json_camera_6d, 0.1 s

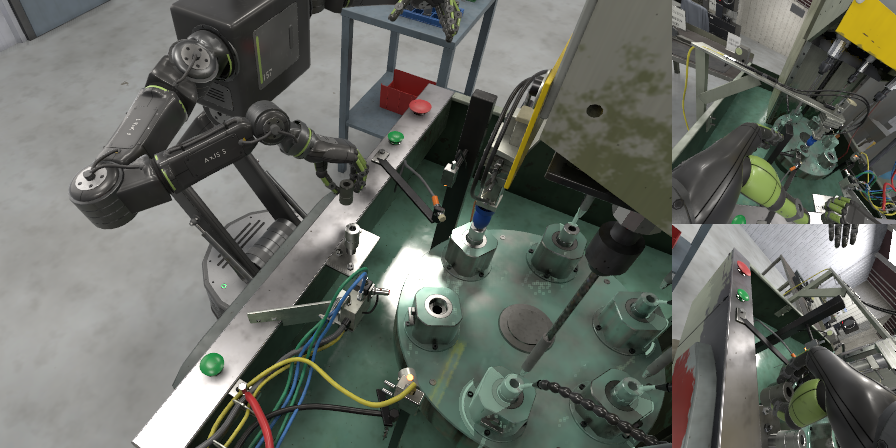R 17 -78 999, 24 76 60, 89 -42 16, 22, tips 16 29 124, 21 65 125, 4 67 125, -13 62 122, -27 64 109. L 171 -398 975, -29 94 -15, -96 -28 8, 96, tips 15 12 123, 21 -106 124, 4 -106 125, -13 -107 122, -28 -104 102. Camera 1719, 2 -65 -76
{"right": {"position": [0.017, -0.078, 0.999], "rotation": [-0.375, -0.499, 0.781, 0.894, -0.417, 0.163], "gripper": 0.022, "thumb": [0.016, 0.029, 0.124], "index": [0.021, 0.065, 0.125], "middle": [0.004, 0.067, 0.125], "ring": [-0.013, 0.062, 0.122], "little": [-0.027, 0.064, 0.109]}, "left": {"position": [0.171, -0.398, 0.975], "rotation": [-0.036, -0.168, -0.985, -0.956, -0.282, 0.083], "gripper": 0.096, "thumb": [0.015, 0.012, 0.123], "index": [0.021, -0.106, 0.124], "middle": [0.004, -0.106, 0.125], "ring": [-0.013, -0.107, 0.122], "little": [-0.028, -0.104, 0.102]}}

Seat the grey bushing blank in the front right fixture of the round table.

{"right": {"position": [0.033, -0.072, 0.959], "rotation": [-0.296, -0.521, 0.801, 0.928, -0.355, 0.112], "gripper": 0.006, "thumb": [0.016, 0.048, 0.118], "index": [0.021, 0.054, 0.122], "middle": [0.004, 0.060, 0.123], "ring": [-0.013, 0.061, 0.122], "little": [-0.027, 0.063, 0.109]}, "left": {"position": [0.171, -0.398, 0.975], "rotation": [-0.036, -0.168, -0.985, -0.956, -0.282, 0.083], "gripper": 0.096, "thumb": [0.015, 0.012, 0.123], "index": [0.021, -0.106, 0.124], "middle": [0.004, -0.106, 0.125], "ring": [-0.013, -0.107, 0.122], "little": [-0.028, -0.104, 0.102]}}
